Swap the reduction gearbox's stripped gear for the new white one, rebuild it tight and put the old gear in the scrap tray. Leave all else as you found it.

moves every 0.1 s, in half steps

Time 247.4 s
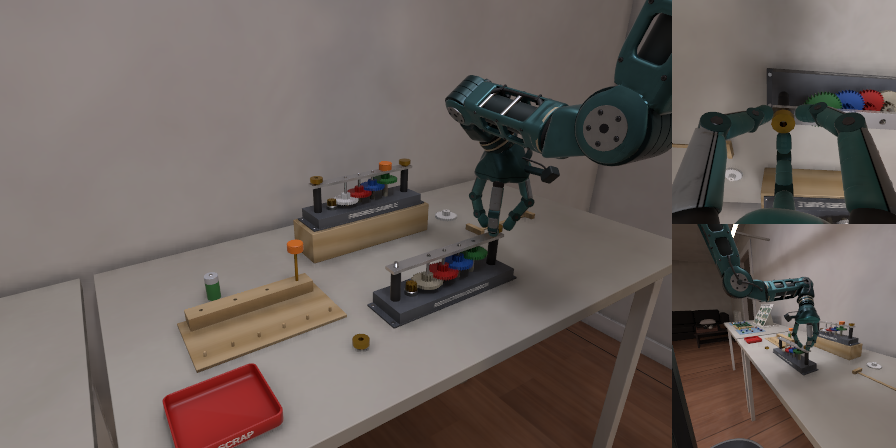C523 R570583444500600500400500494029t500478652i520511652m480511652e582525384

Rt500503500i497498500m501499500
Rt500503500i497498500m499500500
Rt500504500i497498500
R500500500500488500500t500511495i485492492m517490492
R498502499500468500500t500519490i476486484m527484484
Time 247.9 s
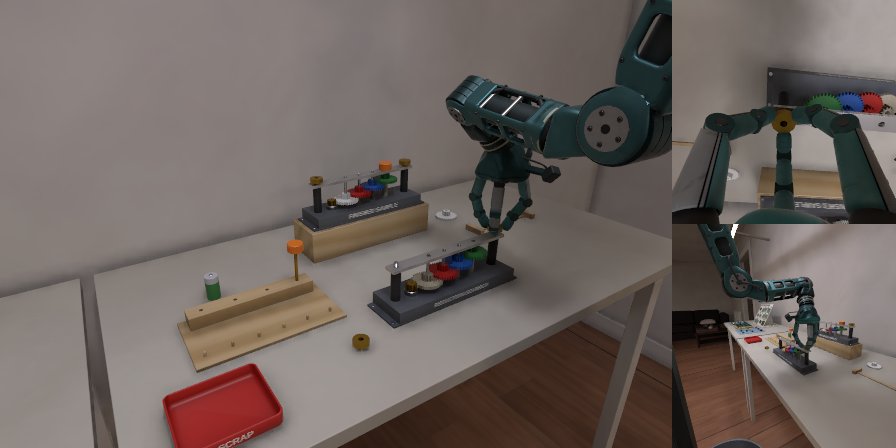C523 R570583444500600500400500491023t500481652i516509652m481511652e582525383

R498500499500452500500t500519490m526485484
R500500500500446500500t500521488i475485482m527485482
R500500500500446500500t500524486i472484480m529483479
R500498500500446500500
R500498500500446500500
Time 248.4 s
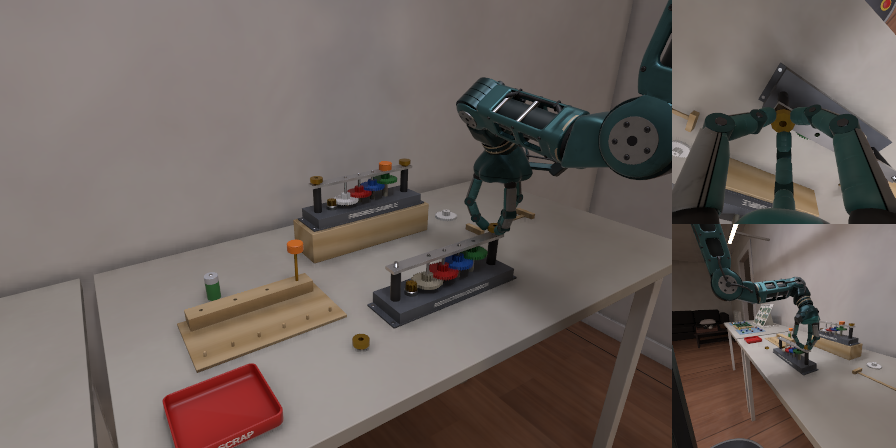C523 R570583444500600500419500441020t500481651i515509651m484509651e586527376

R500498500500446500500t500525484i471483477m531482477
R500498500502446501500
R500498500502446501500t500526484i470482476m532481476
R500498500500446500500t500529482i468480473m534480472
R500498500500448500500t500531480i466479470m536479469
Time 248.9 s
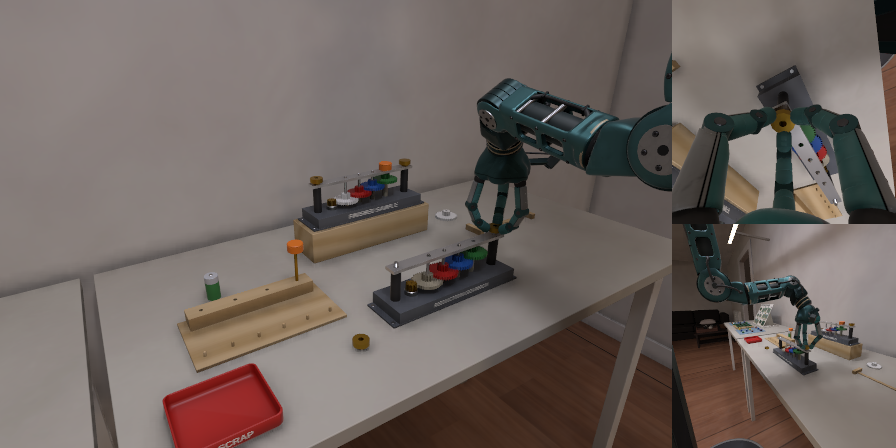C523 R570583444501600500458500409020t500481651i515508651m484509651e590528369

R498498499500448500500t500531479i465479469m537478468
R498498499500446500500t500532479i465478468
R498498499499446502500t500534477i463477465m538477465
R498498499499446502500t500534476i462477464m539477464
R497498501502458501500i463477464
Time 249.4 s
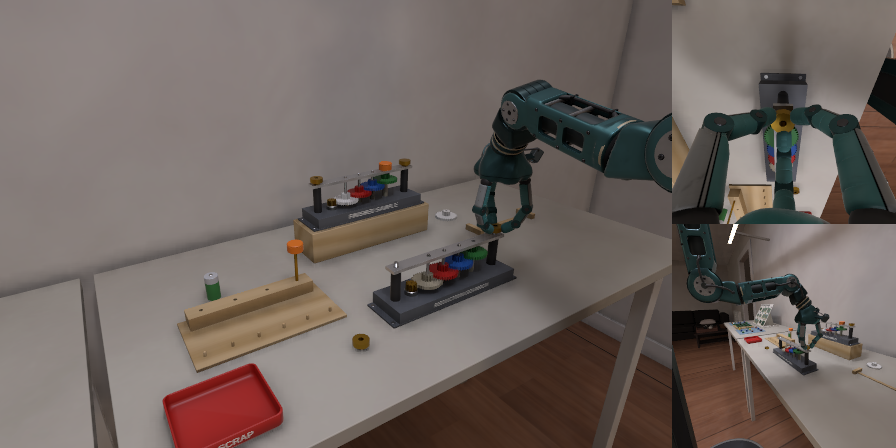C523 R570583444500600500506500400019t500481651i515508650m484509651e592528364

R497498501502480501500i463477464
Ri463476464
Ri463476464
Ri463476463m539477463
Rt500519490i478486485m523486485
Rt500499500i499500500m501500500
Ri501500500m499500500
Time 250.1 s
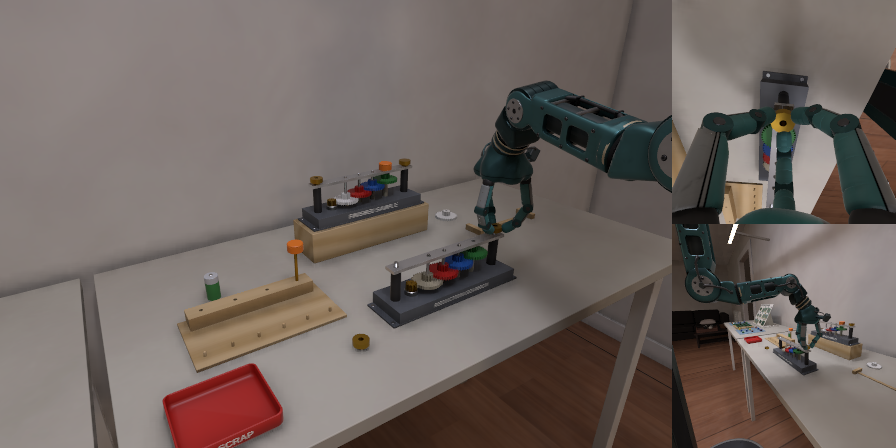C523 R570583444500600501511501401023t500480651i516509651m483510652e592528363

Rt500499500i501500500m499500500
Rt500499499i500500499m499500499
Rt500498499i500500499m499501499
Rt500498500
R501500498t500500501
R501500498498520499500t500501500
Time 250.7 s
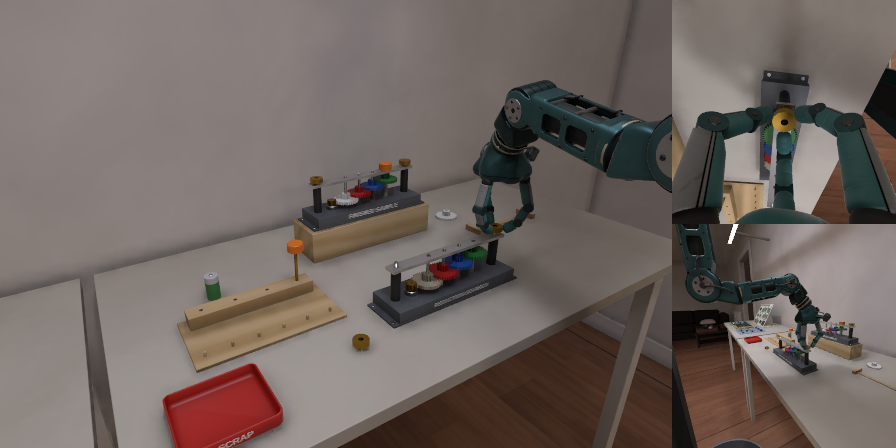C523 R569583444500600500510500401027t500477651i519511651m481511651e592528364

R501502498498554499500t500501500i499499499
R500502500500578500500
R500500500501584498500
R500500500500586500500
R497498501500586500500
